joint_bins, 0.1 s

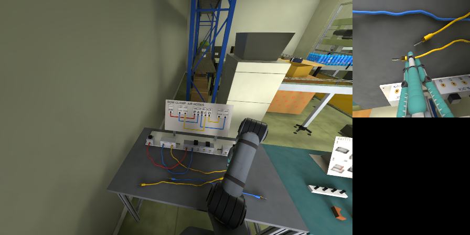R joints -17 42 52 100 -8 33 108, 563 -122 48, 0 0 -100, -61 79 0, 18. Torso joints 856. Base. Camera 27 183 856, 80 14 -58, 17 -99 0

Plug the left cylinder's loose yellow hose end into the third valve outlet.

128 123 123 130 127 130 111 22 128 128 128 128
